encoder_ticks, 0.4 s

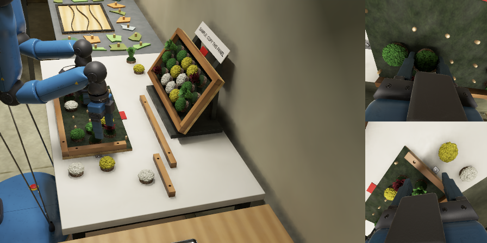R joints 25 -6 124 0 -112 11, 370 -350 110, 10 -4 -99, -58 -81 -2, 72. L joints -40 -1 106 0 -105 40, 347 -8 43, 1 -1 -100, 1 -100 1, 52. Torso joints 735. Base. Camera 171 -1651 1027, 29 78 -55, 95 -30 8
2332,1978,3463,2051,777,2171,72,1593,2039,3259,2048,852,2507,52,735,0,0,2048

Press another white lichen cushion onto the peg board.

2494,1931,3499,2048,780,2069,72,1593,2037,3247,2049,862,2508,39,734,0,0,2048
